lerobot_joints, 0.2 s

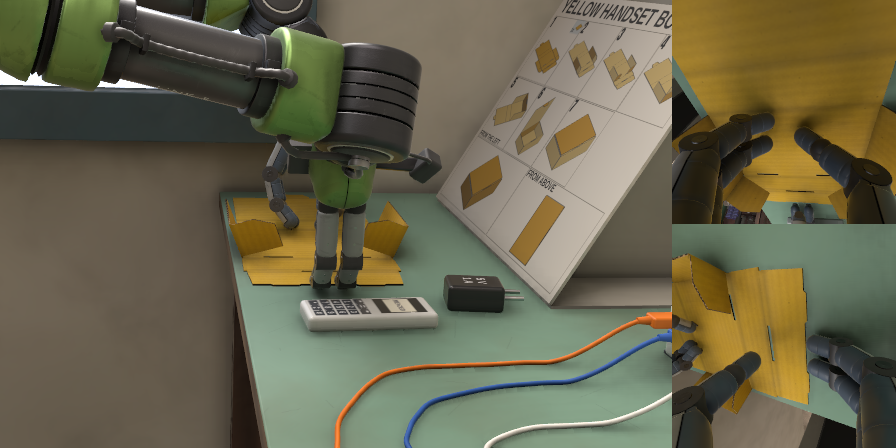R joints -10 -1 78 71 -75 81, 430 8 29, 1 48 -88, -2 -88 -48, 40, tips 0 -29 146, 12 28 147, -12 28 146. L joints 6 -8 93 29 -57 156, 433 178 21, -15 -26 -96, 96 -26 -8, 17, tips 0 18 145, 12 -17 146, -12 -17 147. Torso joints 743. Base. Camera 281 -893 293, 16 95 -25, 99 -16 4
{"right_j1.pos": -10.0, "right_j2.pos": -1.3, "right_j3.pos": 77.5, "right_j4.pos": 71.1, "right_j5.pos": -74.7, "right_j6.pos": 81.2, "right_grip.pos": 32, "right_thumb_x.pos": 0.0, "right_thumb_y.pos": -29.3, "right_thumb_z.pos": 145.7, "right_index_x.pos": 11.5, "right_index_y.pos": 28.0, "right_index_z.pos": 146.8, "right_middle_x.pos": -11.5, "right_middle_y.pos": 28.2, "right_middle_z.pos": 146.4, "left_j1.pos": 5.9, "left_j2.pos": -8.4, "left_j3.pos": 93.0, "left_j4.pos": 29.5, "left_j5.pos": -57.5, "left_j6.pos": 155.7, "left_grip.pos": 14, "left_thumb_x.pos": 0.0, "left_thumb_y.pos": 17.8, "left_thumb_z.pos": 145.3, "left_index_x.pos": 11.5, "left_index_y.pos": -16.6, "left_index_z.pos": 146.3, "left_middle_x.pos": -11.5, "left_middle_y.pos": -16.7, "left_middle_z.pos": 146.7, "t1.pos": 743.3, "forward.pos": 0.0, "left.pos": 0.0, "turn_left.pos": 0.0}

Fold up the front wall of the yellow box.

{"right_j1.pos": -11.1, "right_j2.pos": -0.4, "right_j3.pos": 75.8, "right_j4.pos": 71.4, "right_j5.pos": -73.6, "right_j6.pos": 80.6, "right_grip.pos": 32, "right_thumb_x.pos": 0.0, "right_thumb_y.pos": -29.1, "right_thumb_z.pos": 145.7, "right_index_x.pos": 11.5, "right_index_y.pos": 27.9, "right_index_z.pos": 147.0, "right_middle_x.pos": -11.5, "right_middle_y.pos": 28.2, "right_middle_z.pos": 147.1, "left_j1.pos": 6.0, "left_j2.pos": -8.2, "left_j3.pos": 91.1, "left_j4.pos": 30.1, "left_j5.pos": -56.6, "left_j6.pos": 154.7, "left_grip.pos": 22, "left_thumb_x.pos": 0.0, "left_thumb_y.pos": 25.2, "left_thumb_z.pos": 147.8, "left_index_x.pos": 11.5, "left_index_y.pos": -22.6, "left_index_z.pos": 149.3, "left_middle_x.pos": -11.5, "left_middle_y.pos": -17.3, "left_middle_z.pos": 147.0, "t1.pos": 742.4, "forward.pos": 0.1, "left.pos": 0.0, "turn_left.pos": 0.0}
